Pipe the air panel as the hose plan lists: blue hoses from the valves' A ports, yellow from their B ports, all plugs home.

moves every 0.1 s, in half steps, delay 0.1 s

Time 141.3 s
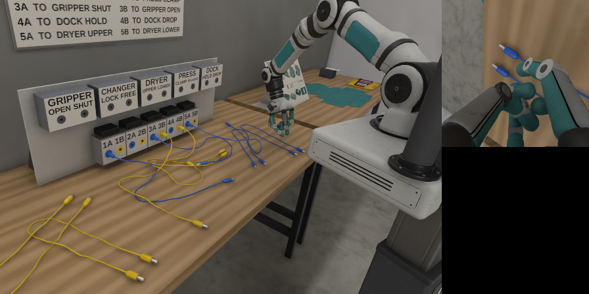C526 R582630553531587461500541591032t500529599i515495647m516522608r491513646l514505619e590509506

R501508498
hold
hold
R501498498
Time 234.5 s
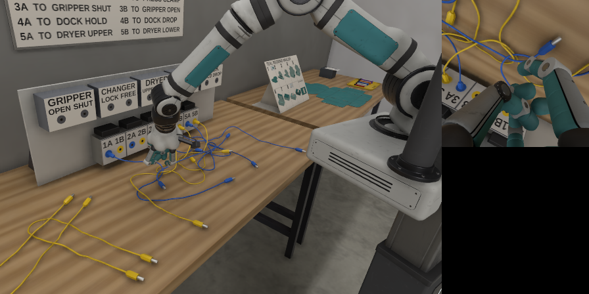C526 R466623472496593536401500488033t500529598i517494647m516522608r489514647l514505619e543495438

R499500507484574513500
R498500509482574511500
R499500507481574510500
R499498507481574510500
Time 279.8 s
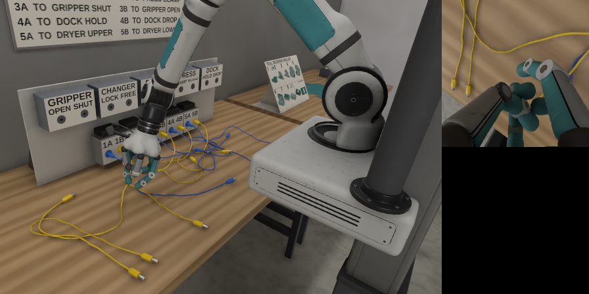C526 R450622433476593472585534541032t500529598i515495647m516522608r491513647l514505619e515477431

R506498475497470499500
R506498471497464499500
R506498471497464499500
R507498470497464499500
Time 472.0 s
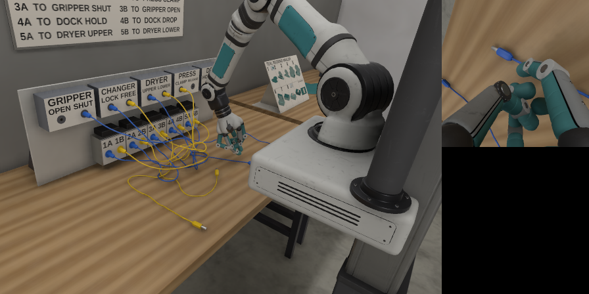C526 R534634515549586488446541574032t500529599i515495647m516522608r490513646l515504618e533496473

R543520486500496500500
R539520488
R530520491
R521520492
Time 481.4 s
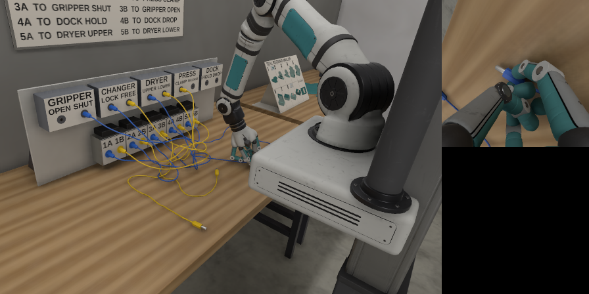C526 R546643513550586491441541570030t500529599i510493645m516522608r490507645l514504619e537498477

R502490499
R502468499
R500444500501496502500
R496430500505480504500
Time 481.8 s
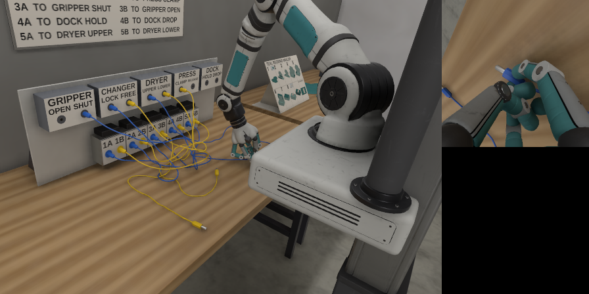C526 R546634514549587494439539568030t500528599i510493645m516522608r490507645l515504618e539493474

R492430502509466507500
R494454501508476505500
R498484501503492501500
hold
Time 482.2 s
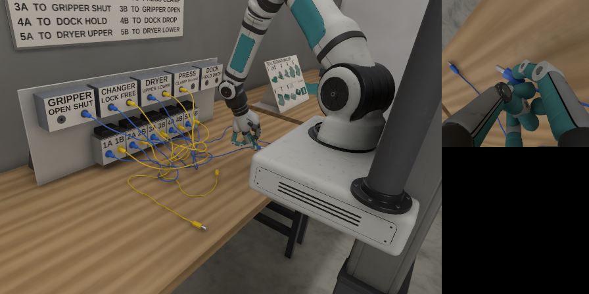C526 R545626514547588504428535560030t500529599i510493645m516522608r490507645l514504619e540483467

hold
hold
hold
R503496498
hold
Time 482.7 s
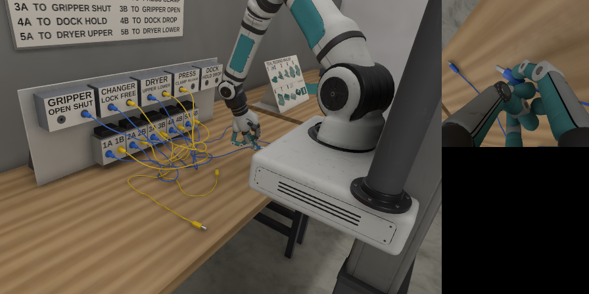C526 R545626514547588504429535560030t500528599i510493645m516522608r490507645l515504618e540483467

R503498501
hold
hold
hold
R492478507505478504500
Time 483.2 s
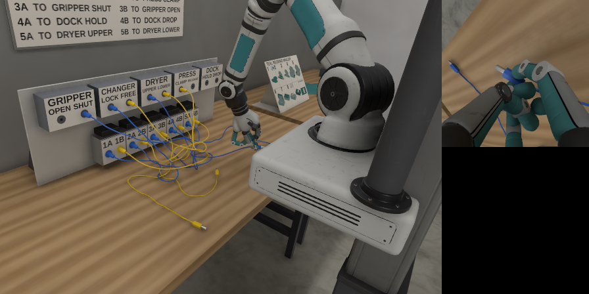C526 R545626515547588504429535560030t500529599i510493645m516522608r490507645l514504619e541483467

R482456516511456510500
R473448521512444512500
R466452530512438512500
R462456537513434513500
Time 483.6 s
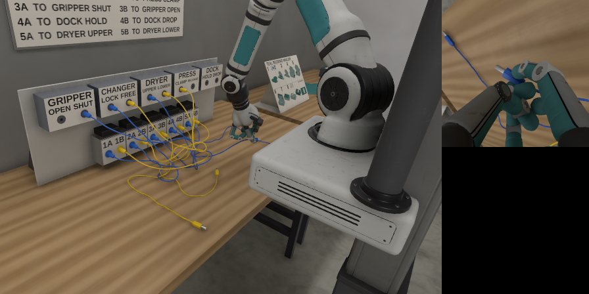C526 R540618519536590525410526535030t500528599i510493645m516522608r490507645l515504618e544473458

R463458539513434513500
R463458539512434512500
R461458540511434510500
R462458542510436508500
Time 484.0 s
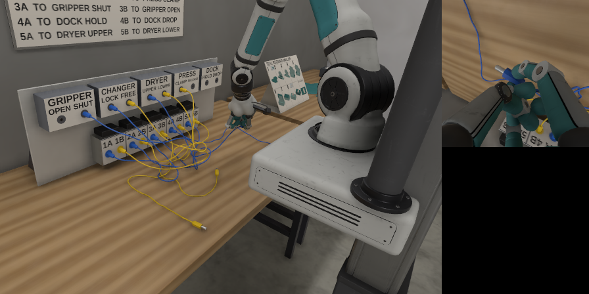C526 R530609529510589544402517488030t500529599i510493645m516522608r490507645l514504619e551467452

R464460541510436508500
R467462538509440507500
R470464535508446505500
R468462536508446502500
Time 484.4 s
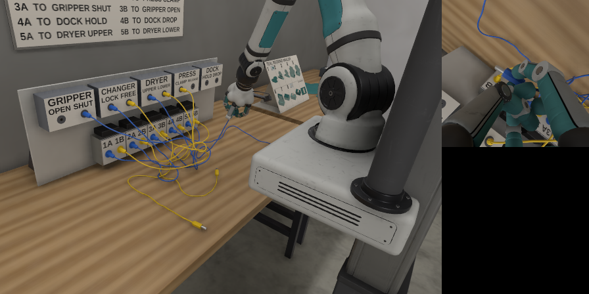C526 R521601538483586548418515445030t500529599i510493645m516522608r490507645l515504619e556465452

R464460541509440499500
R459458544510436497500
R457458545510434494500
R455464546511434491500
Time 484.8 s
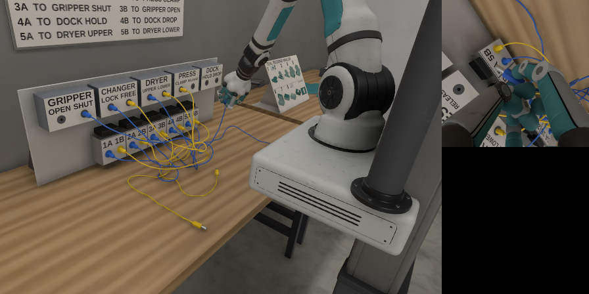C526 R512593546464583541451521415030t500529599i510493645m516522608r490507645l514504619e557466455

R452472548512434488500
R444480550511436487500
R434490554511438484500
R435500551511452487500
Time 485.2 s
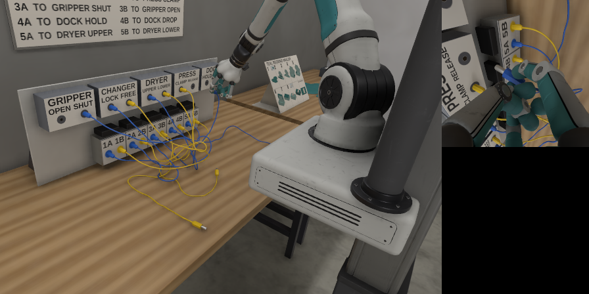C526 R499588557455585527500530405030t500529599i510493645m516522608r490507645l515504619e553475465

R448502541508474493500
R466500525
R486498508
hold
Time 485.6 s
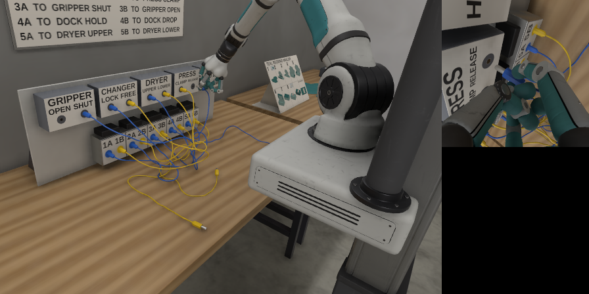C526 R489589565455586522519534408030t500529599i510493645m516522608r490507645l515504618e549481470

R502496499
hold
hold
R495500503499496498500
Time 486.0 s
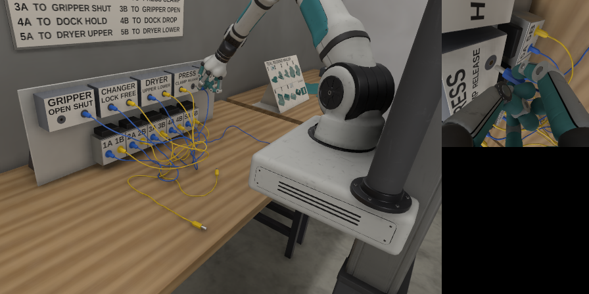C526 R489589565455586523518534408030t500529599i510493645m516522608r490507645l514504619e549481470

R491500505495494496500
R491500505494494494500
R493500504497494495500
R491498505
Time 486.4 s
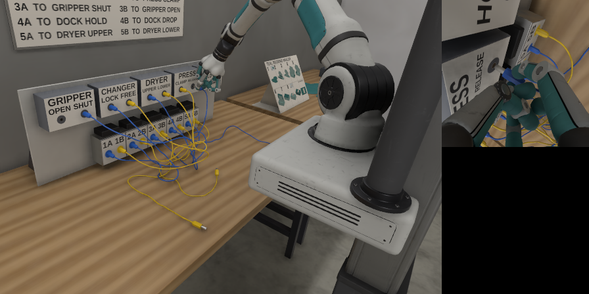C526 R487589567457589518524530408030t500529599i510493645m516522608r490507645l515504618e548485472

R491498505
R494498501
R497496499500500500500
hold
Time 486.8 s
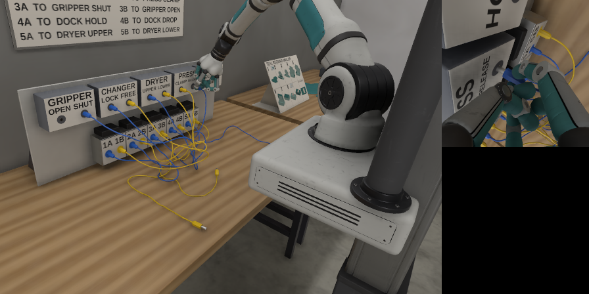C526 R486589568457589518524530408030t500529599i510494645m516522608r490507646l514504619e547486473

hold
Ri489506494r510493496
Ri482509487r515486487
hold
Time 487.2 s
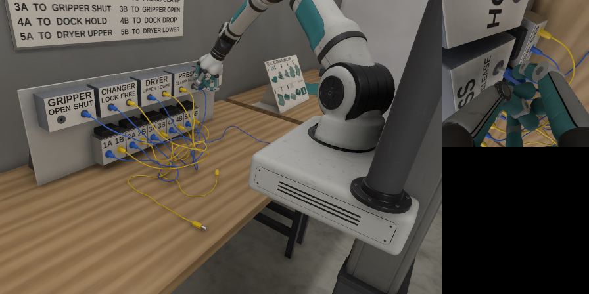C526 R486589568457589518524530408030t500528599i510494646m516522608r490508646l515504618e547486473

hold
hold
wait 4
R491496505500506500500
R482494513500512500500
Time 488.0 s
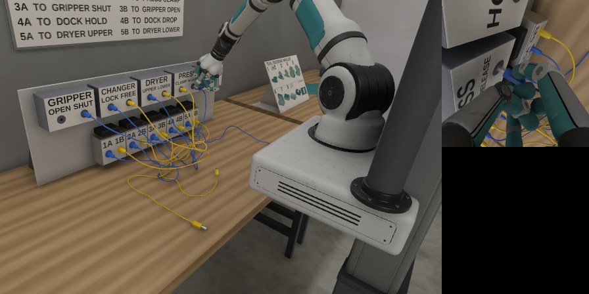C526 R486589568457589518523530408030t500529599i510494645m516522608r490508646l515504619e547486473

R484494512500510500500
R490498506
hold
hold
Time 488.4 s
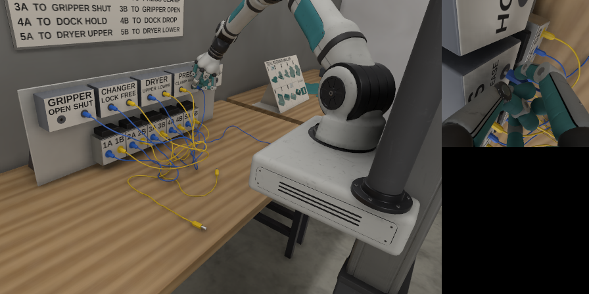C526 R483588569459589520519529406030t500529599i511497646m516522608r492511646l514504619e545487473

R500502500
R505502497
R505502497
hold
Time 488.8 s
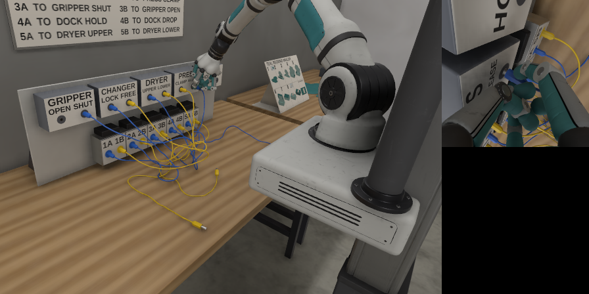C526 R484589569459589520519530406030t500529599i510495645m516522608r491509646l515504619e546487473

hold
hold
Ri509497500r494508500
hold
Ri510497500r494508500
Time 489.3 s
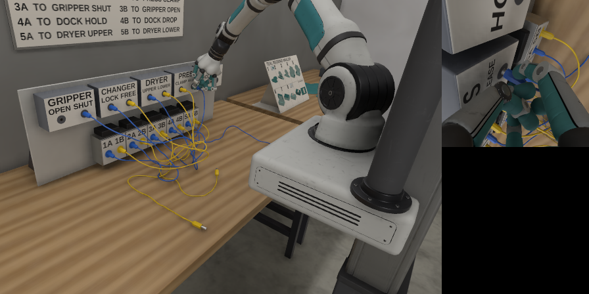C526 R484589569459589520519530406031t500529599i512494644m516522608r489510645l514504619e546487473

Ri511497500r495508500
Ri504500501r500503501
Ri501502502r503500501
Ri498502502
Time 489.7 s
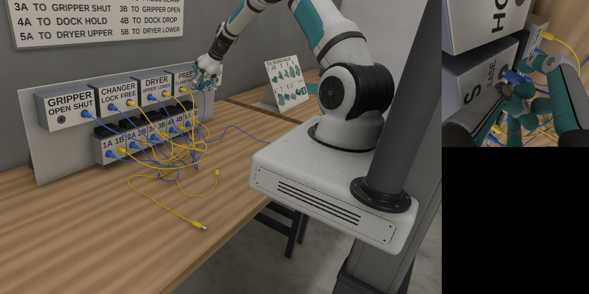C526 R484589569459589520518530406037t500529599i522491645m516522608r484518646l515504619e546487473

Ri498502501
Ri498501500
hold
Rr501500500
hold
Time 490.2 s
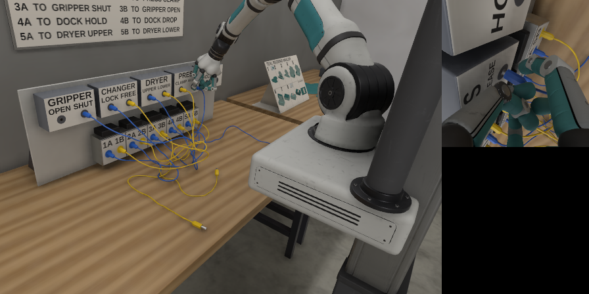C526 R484589569459589520518530406035t500529599i519493646m516522608r488517646l514504619e546487473

R502498496
R510498489502498503500
R518500484505498504500
R522500482506498506500
R518500484
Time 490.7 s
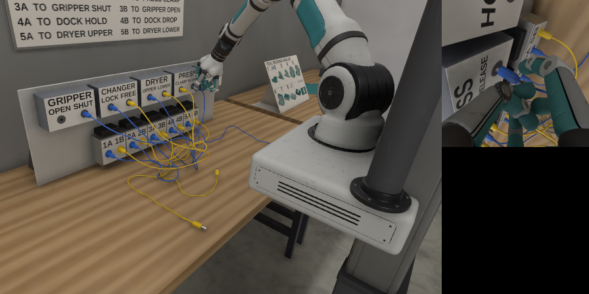C526 R487589566456587522519533407035t500529599i519493646m516522608r488517646l515504618e548483471

R511500491502500503500
hold
hold
hold
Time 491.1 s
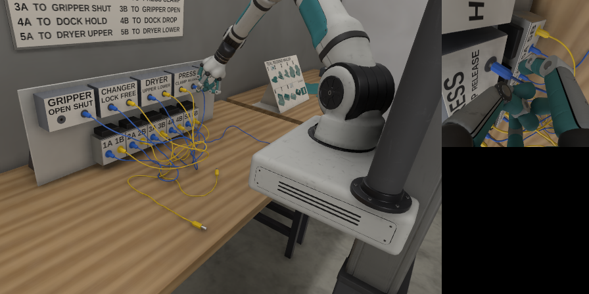C526 R488590566454586523518534408035t500529599i519493646m516522608r488517646l514504619e549482470

Ri491503500r506492500
Ri487505496r508489497
Ri486505495r509488495
Ri484505492r510486492
hold
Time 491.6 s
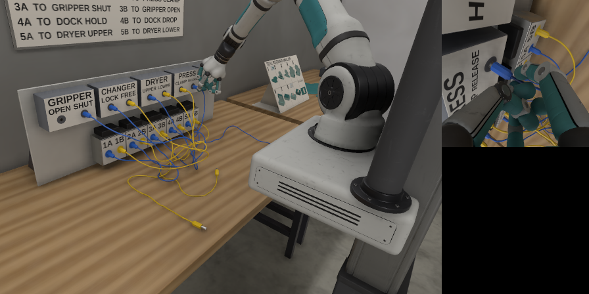C526 R488590566454586523518534408027t500529599i508497644m516522608r495508644l515504619e549482470

hold
hold
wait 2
R495496503
R489494509
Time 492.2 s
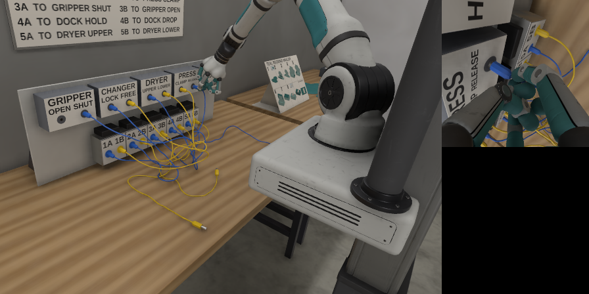C526 R488590566454586523518534408026t500529599i507496644m516522608r495506645l514504619e549483471

R486494511
R481494511i488503492
R478494513i481503486r506484488
R476492514r506480486
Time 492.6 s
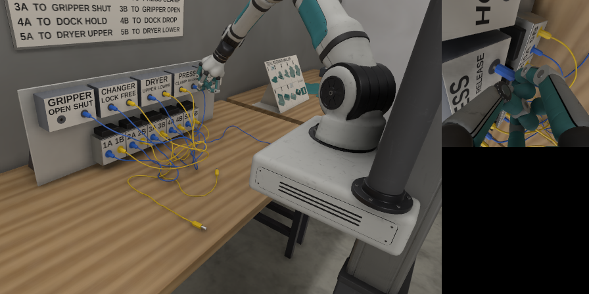C526 R486589567455587522518533407028t500528599i510502645m516522608r499511645l515504618e548484472

R478492513i479501486
R482494513
R487494513
R487496513
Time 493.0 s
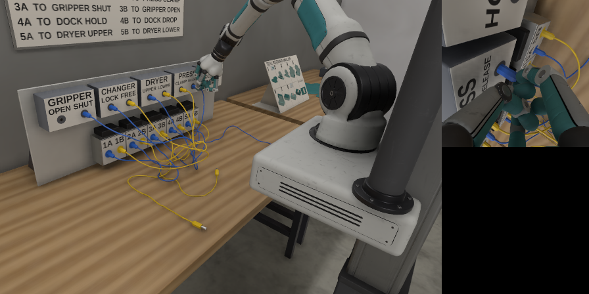C526 R485589568455587522519533407029t500529599i510502644m516522608r499511644l514504619e547485472

R486498511
R486498508
R494498501
R502500496
R506500494
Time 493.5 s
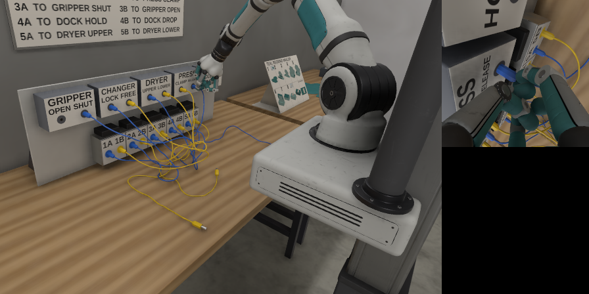C526 R486589567455586522518533407027t500528599i508499644m516522608r497508644l515504618e548484472

R506498494
R502496496
hold
R500494500
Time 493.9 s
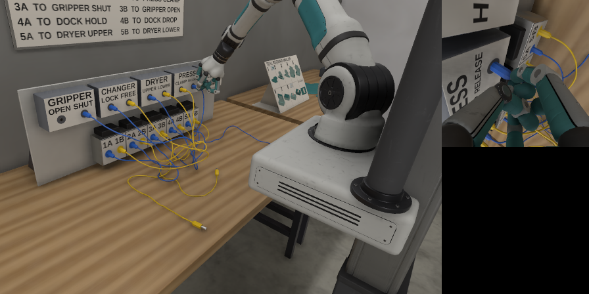C526 R487590566455586522518533408026t500529599i505496643m516522608r495504643l514504619e548483471

hold
hold
Ri511500504r496509504
hold
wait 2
